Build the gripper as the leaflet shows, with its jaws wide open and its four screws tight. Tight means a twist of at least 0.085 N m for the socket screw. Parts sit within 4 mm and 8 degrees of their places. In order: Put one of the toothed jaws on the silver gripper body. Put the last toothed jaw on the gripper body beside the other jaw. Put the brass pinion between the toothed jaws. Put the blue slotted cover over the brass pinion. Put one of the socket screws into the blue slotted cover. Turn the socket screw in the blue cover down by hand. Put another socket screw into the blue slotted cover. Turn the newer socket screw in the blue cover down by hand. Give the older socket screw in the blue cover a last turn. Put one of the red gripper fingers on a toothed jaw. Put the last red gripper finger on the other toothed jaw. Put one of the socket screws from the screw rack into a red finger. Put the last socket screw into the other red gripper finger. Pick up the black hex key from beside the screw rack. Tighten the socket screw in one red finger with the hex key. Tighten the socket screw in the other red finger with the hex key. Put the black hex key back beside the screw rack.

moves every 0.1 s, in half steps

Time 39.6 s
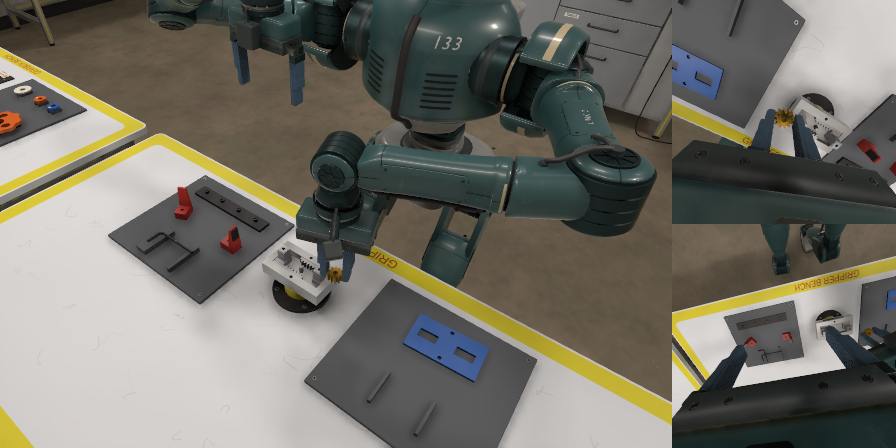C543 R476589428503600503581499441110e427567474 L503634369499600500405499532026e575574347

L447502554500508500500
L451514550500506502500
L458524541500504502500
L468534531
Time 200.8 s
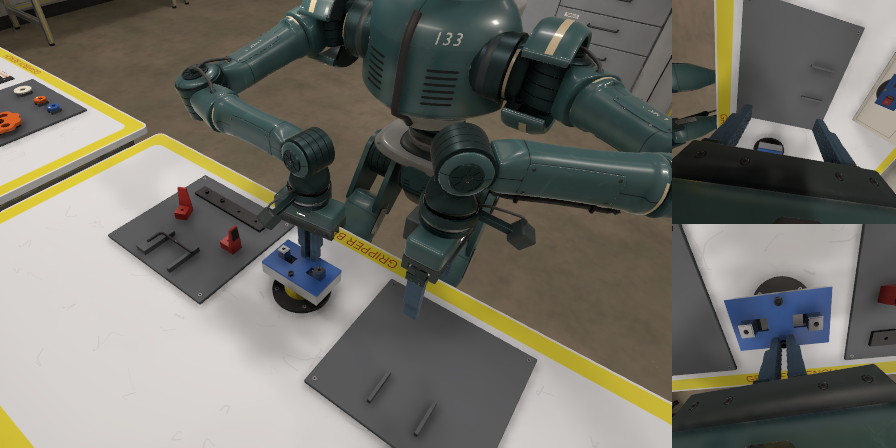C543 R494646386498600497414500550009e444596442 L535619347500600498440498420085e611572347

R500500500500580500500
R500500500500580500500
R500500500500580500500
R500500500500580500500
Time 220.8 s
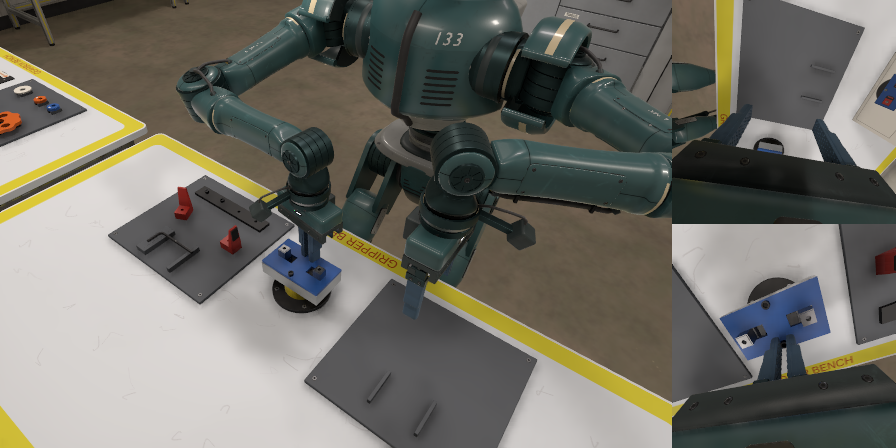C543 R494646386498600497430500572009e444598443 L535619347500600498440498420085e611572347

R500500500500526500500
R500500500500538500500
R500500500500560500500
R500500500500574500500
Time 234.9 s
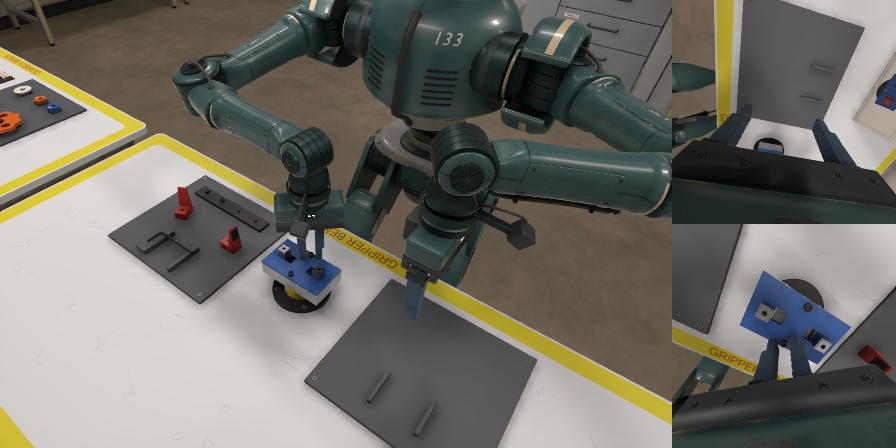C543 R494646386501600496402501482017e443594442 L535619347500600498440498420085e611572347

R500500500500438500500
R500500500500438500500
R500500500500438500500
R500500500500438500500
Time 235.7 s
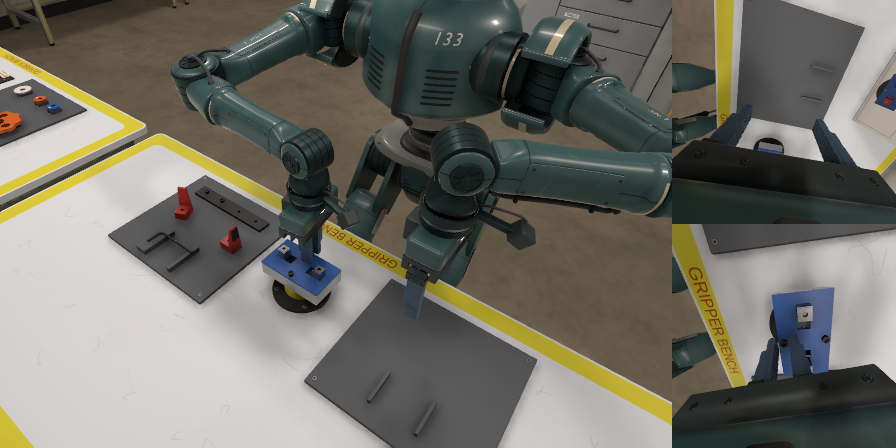C543 R494646386504600498451500413017e443591441 L535619347500600498440498420085e611572347

R500500500500452500500
R500500500500478500500
hold
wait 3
R500500502
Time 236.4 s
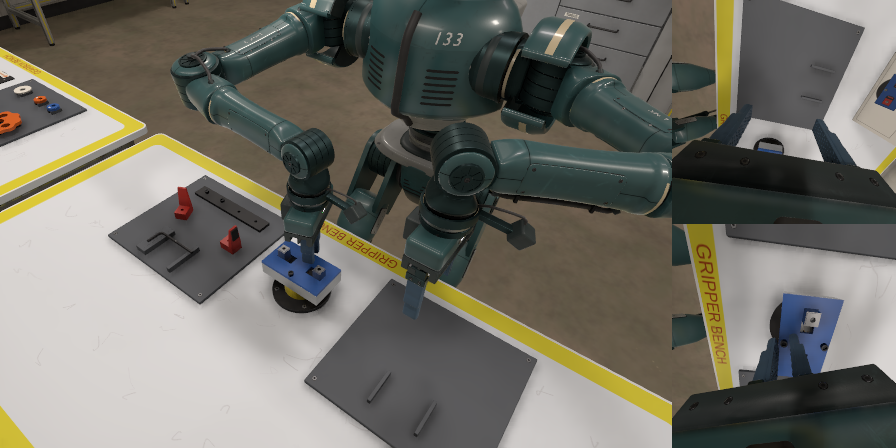C543 R494646386504600499471500404017e443591441 L535619347500600498440498420085e611572347

hold
R500500500
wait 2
R500500500500500500496
hold
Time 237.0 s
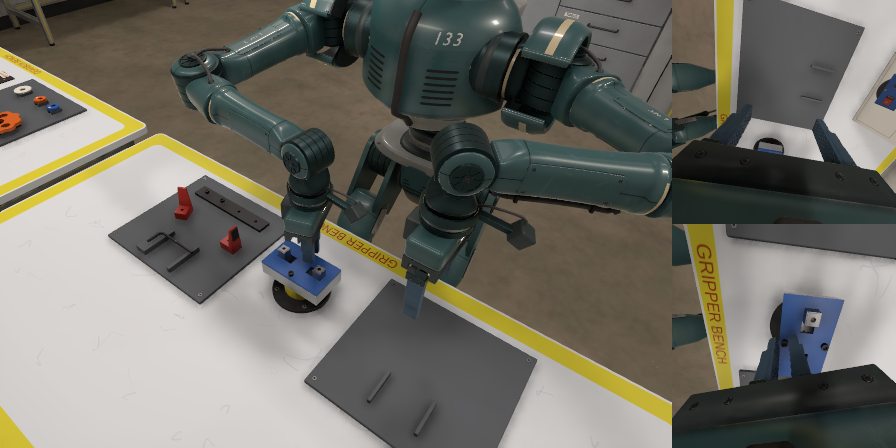C543 R494646387504600499471500404013e443591441 L535619347500600498440498420085e611572347

R500500500500500500496
R500500500500500500497
R500500500500500500497
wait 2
R500500502500500500497
hold
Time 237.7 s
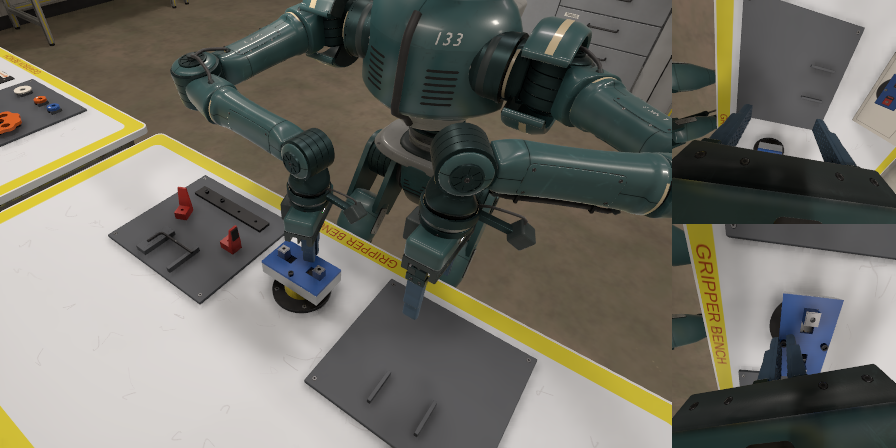C543 R494646386504600499471500404009e443591441 L535620347500600498440498420085e611572347

R500500500
hold
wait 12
R500500500500518500500
R500500500500550500500
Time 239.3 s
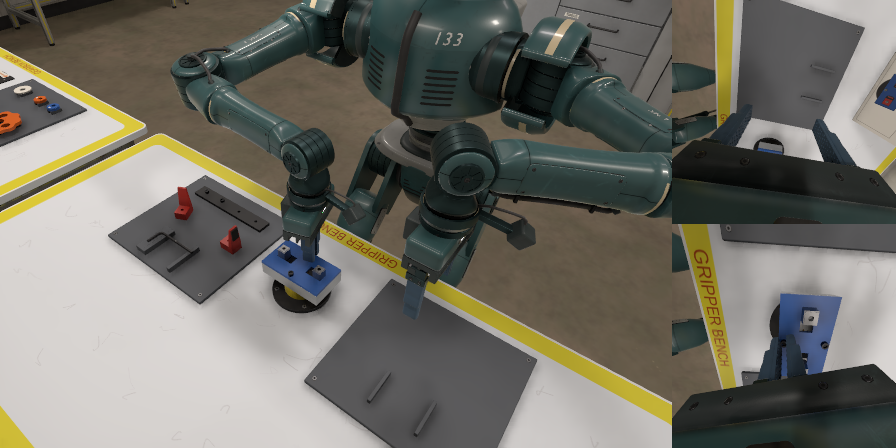C543 R494646386504600499461500408009e443591441 L535619347500600498440498420085e611572347

R500500500500572500500
R500500500500578500500
R500500500500580500500
R500500500500580500500
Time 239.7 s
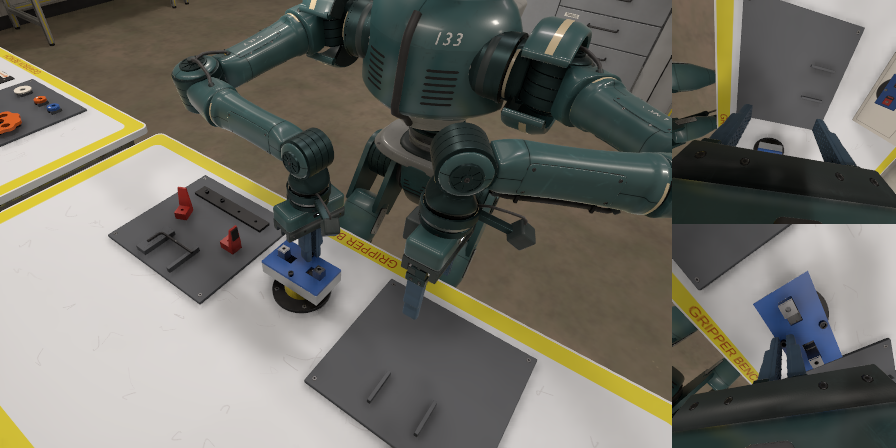C543 R494646387502600497417500445009e443592442 L535619347500600498440498420085e611572347

R500500500500580500500
R500500500500580498500
R500500500500580498500
R500500500500580500500
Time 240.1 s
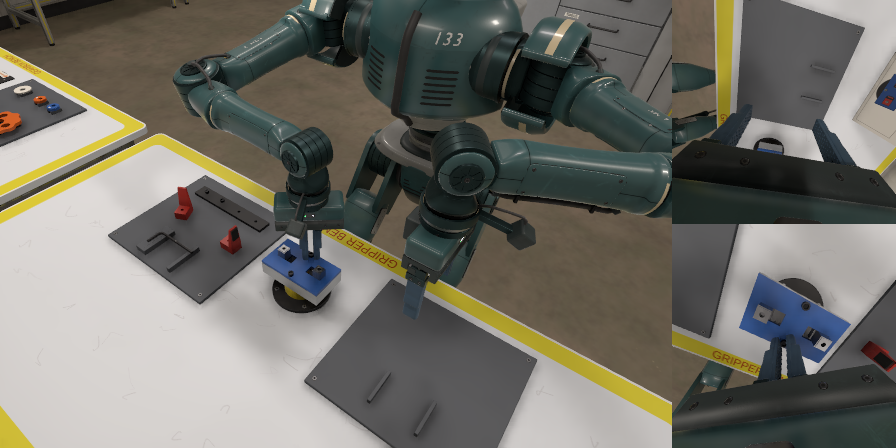C543 R494646386501600496400501493009e443595442 L535619347500600498440498420085e611572347

R500500500500480500500
hold
hold
hold
hold
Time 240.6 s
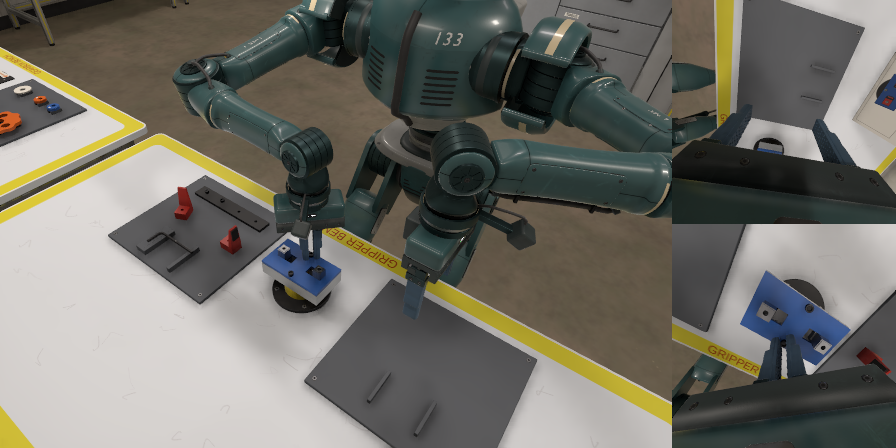C543 R494646386501600496401501484009e443594442 L535619347500600498440498420085e611572347

R500500500500500500508
hold
hold
hold
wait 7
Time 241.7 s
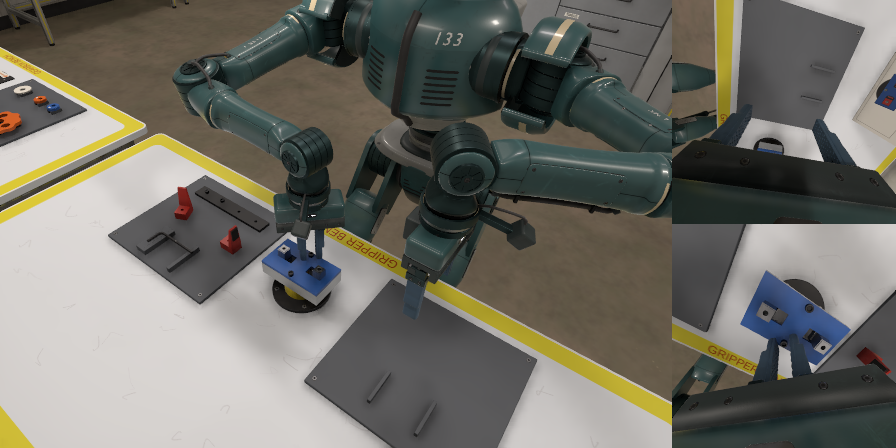C543 R494646386502600496401501484017e443594442 L535619347500600498440498420085e611572347

R500500500500492500500
R500500500500470500500
R500500500500448500500
R500500500500438500500
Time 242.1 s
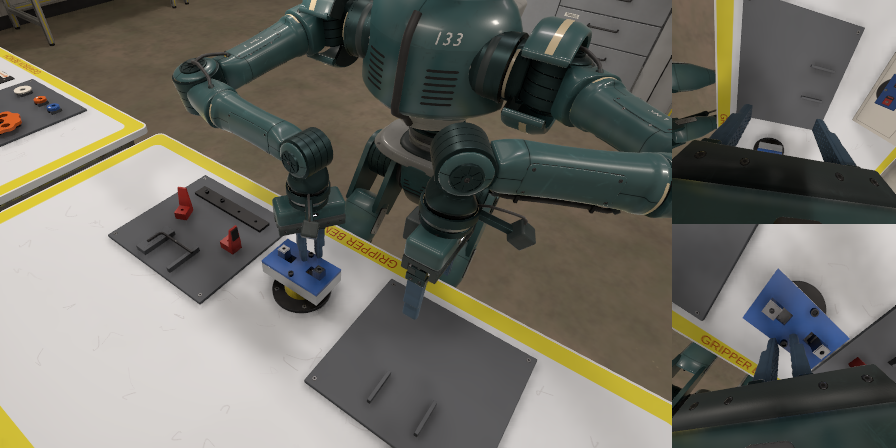C543 R494646387502600496407501464017e443593442 L535619347500600498440498420085e611572347

R500500500500438500500
R500500500500438500500
R500500500500438500500
R500500500500438500500
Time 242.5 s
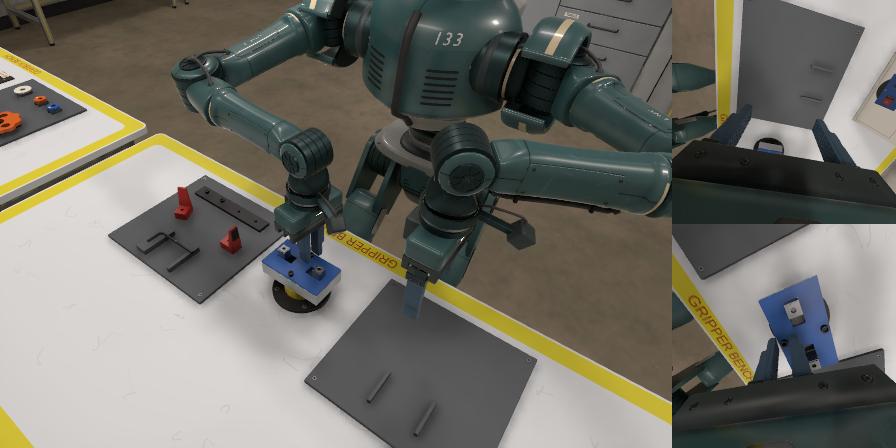C543 R494646387504600498433501426017e443592442 L535619347500600498440498420085e611572347

R500500500500440500500
R500500500500446500500
R500500500500468500500
hold
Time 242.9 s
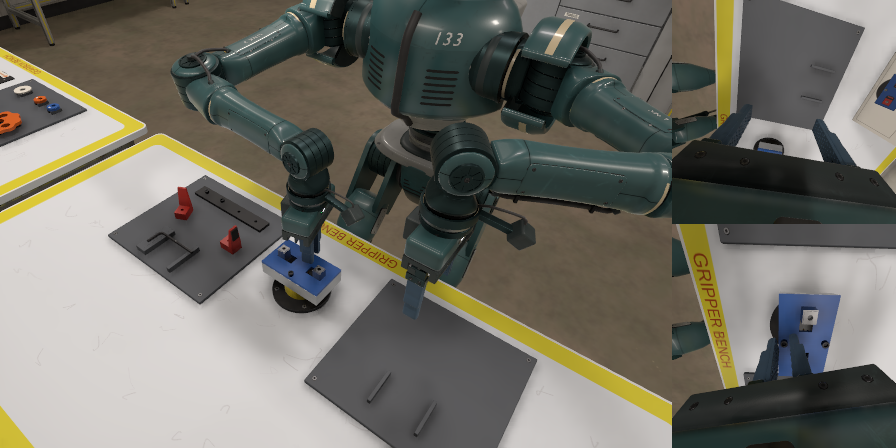C543 R494646387504600499464501407017e443591441 L535619347500600498440498420085e611572347

hold
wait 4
R500500500500500500496
hold
R500500500500500500496
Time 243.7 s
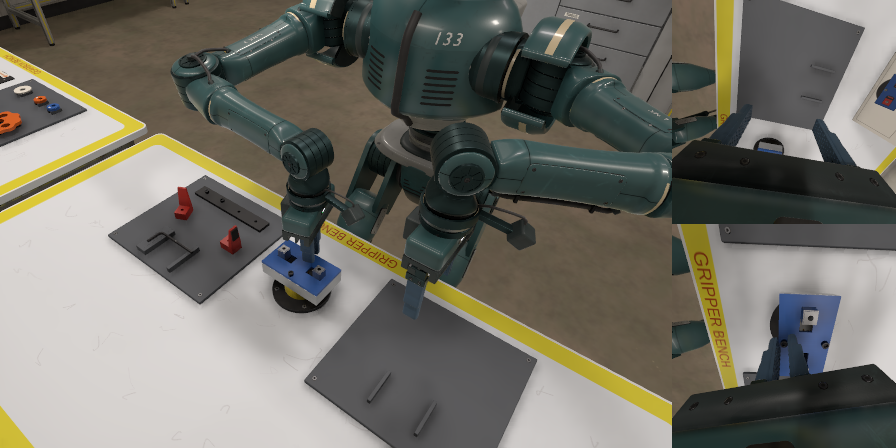C543 R494646387504600499464501407013e443591441 L535619347500600498440498420085e611572347

R500500500500500500497
R500500500500500500497
hold
hold
R500500500500500500497
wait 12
R500500500500502500500
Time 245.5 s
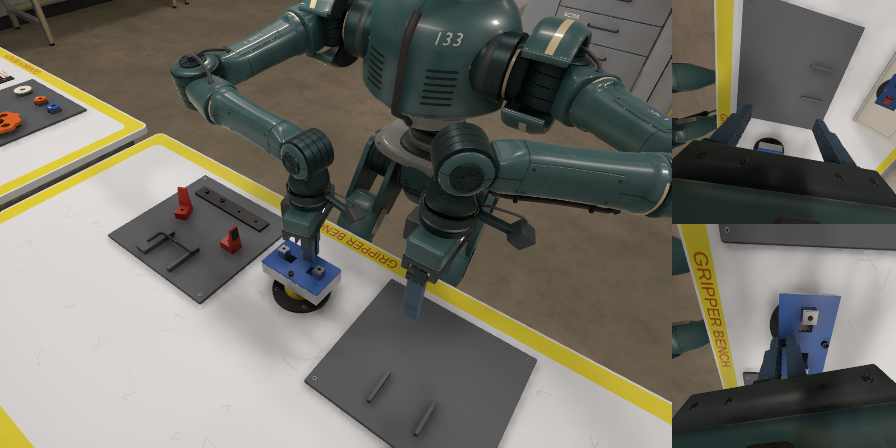C543 R494646386504600499464501407009e443591441 L535619347500600498440498420085e611572347

R500500500500510500500
R500500500500518500500
R500500500500522500500
R500500500500522500500
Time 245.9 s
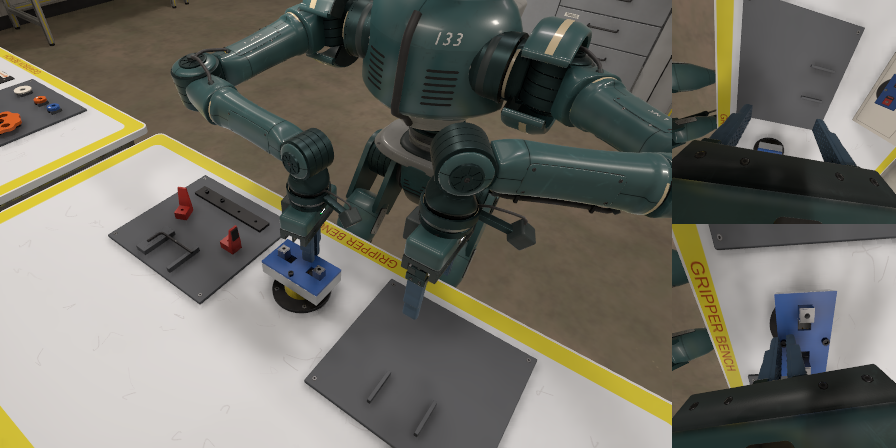C543 R494646386504600499454501411009e443591441 L535619347500600498440498420085e611572347

R500500500500522500500
R500500500500522500500
R500500500500522500500
R500500500500522500500
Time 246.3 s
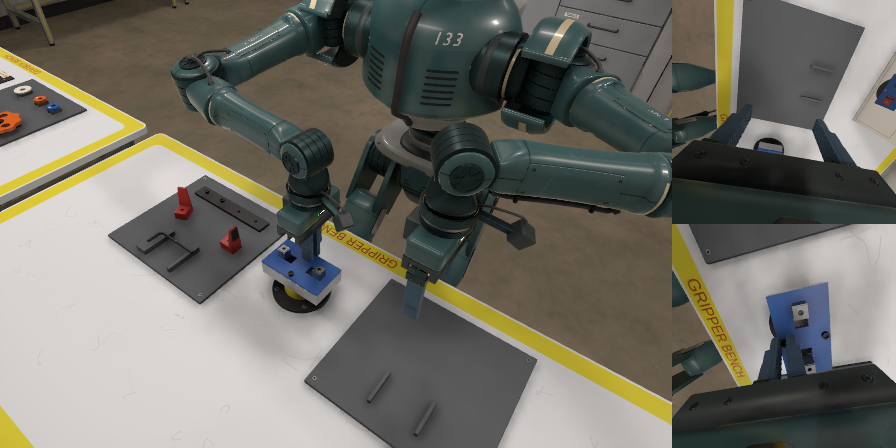C543 R494646386504600498440501420009e443592442 L535619347500600498440498420085e611572347

R500500500500522500500
R500500500500522500500
R500500500500522500500
R500500500500522500500
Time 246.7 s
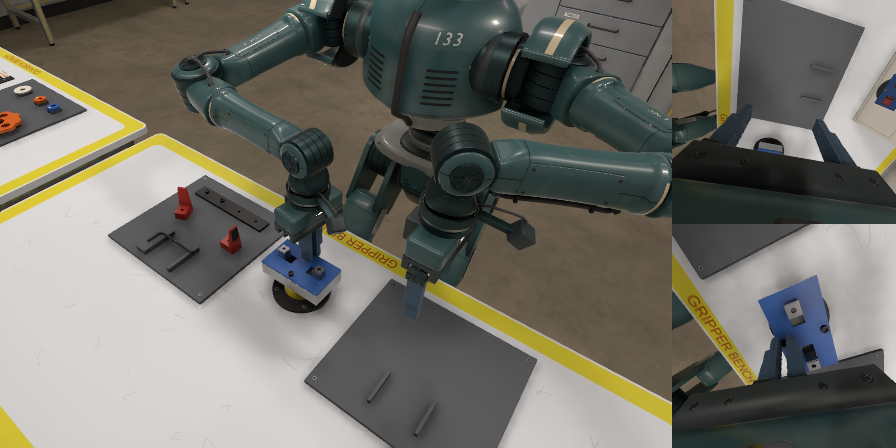C543 R494646386503600497427501431009e443592442 L535619347500600498440498420085e611572347

R500500500500520500500
R500500500500520500500
R500500500500522500500
R500500500500522500500
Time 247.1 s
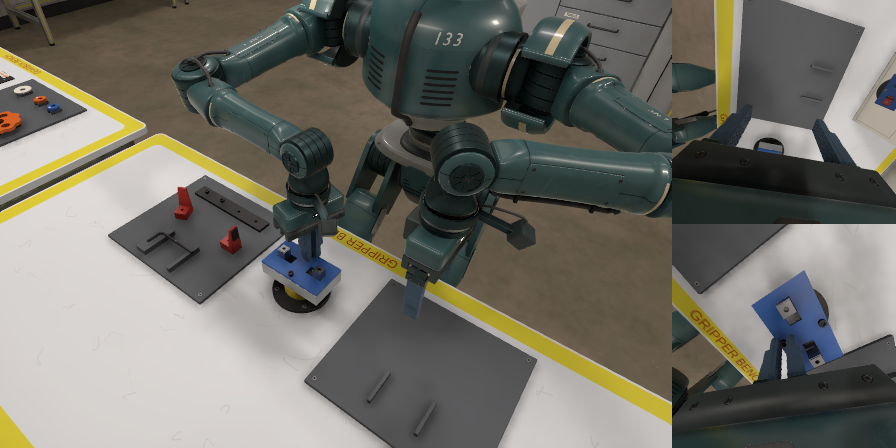C543 R494646386503600497417501444009e443593442 L535619347500600498440498420085e611572347

R500500500500522500500
R500500500500522500500
R500500500500520500500
R500500500500520500500
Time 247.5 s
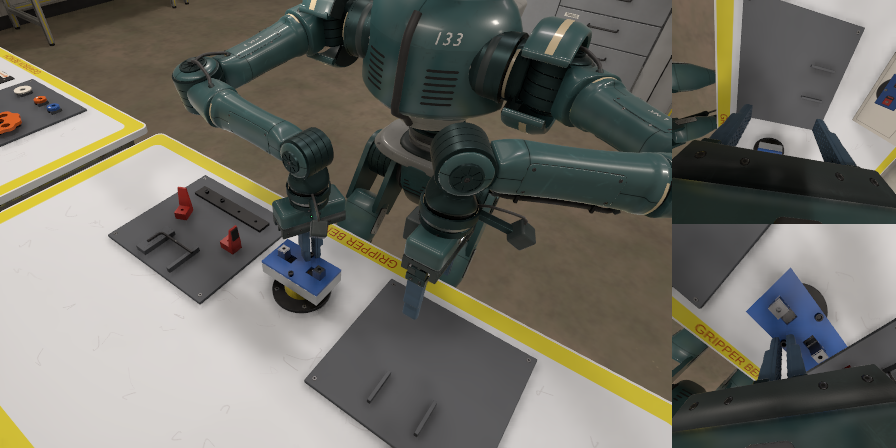C543 R494646386502600496409500458009e443593442 L535619347500600498440498420085e611572347

R500500500500522500500
R500500500500522500500
R500500500500522500500
R500500500500520500500
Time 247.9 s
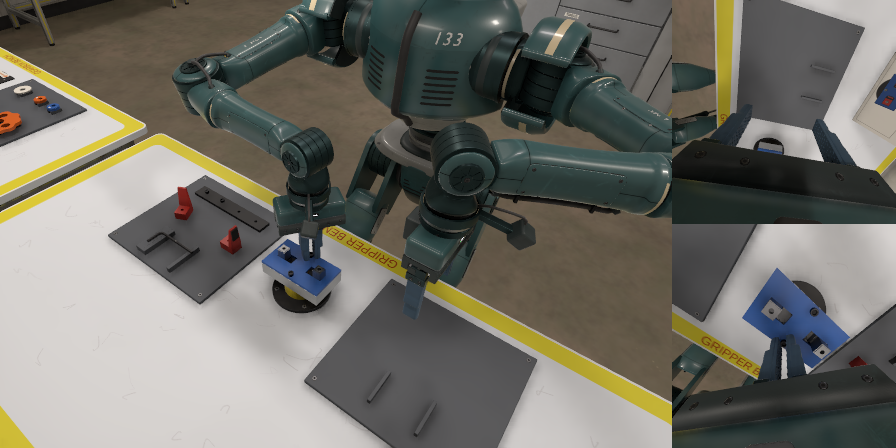C543 R494646386502600496404500473009e443594442 L535619347500600498441498420085e611572347

hold
hold
R500500500500500500508
hold
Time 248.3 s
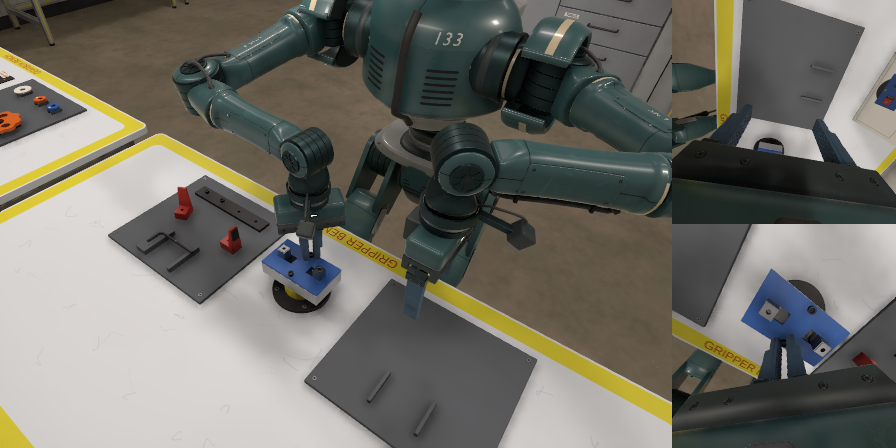C543 R494646387501600496403500478009e443594442 L535619347500600498440498420085e611572347

hold
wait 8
R502500502
R502500502500500502500
hold
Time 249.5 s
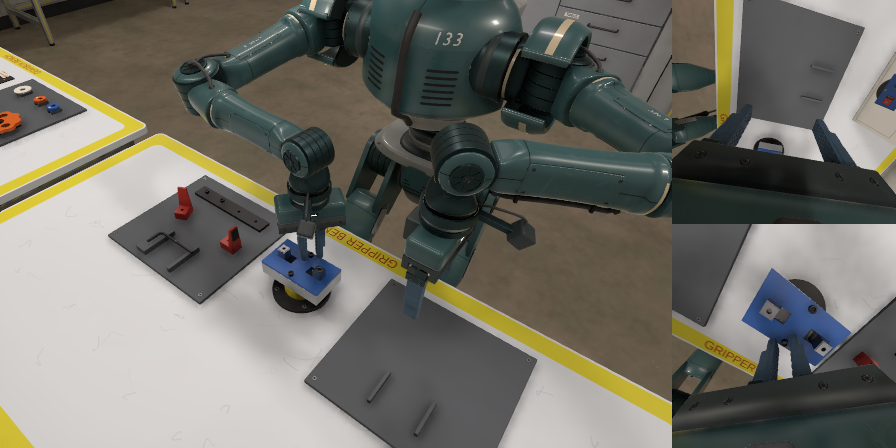C543 R494646387501600496403500478017e443594442 L535619347500600498440498420085e611572347

hold
hold
R500500500500500500496
hold
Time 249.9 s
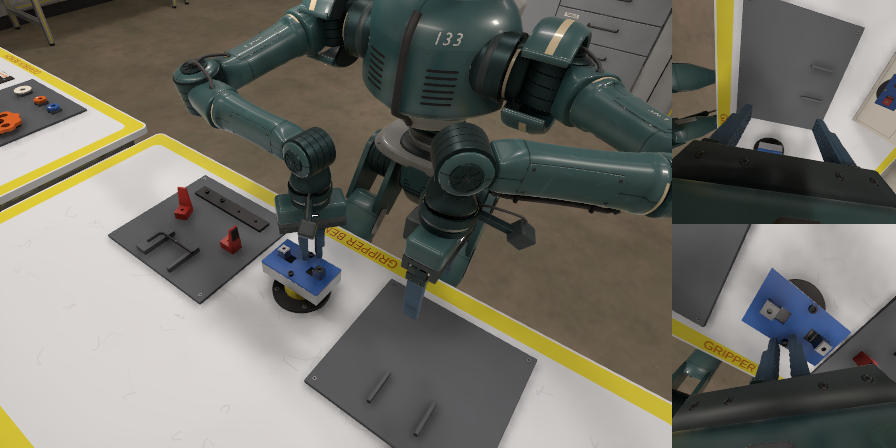C543 R494646387500600496403500478013e443594442 L535619347500600498440498420085e611572347

R500500500500500500496
hold
R502500502500500500497
hold
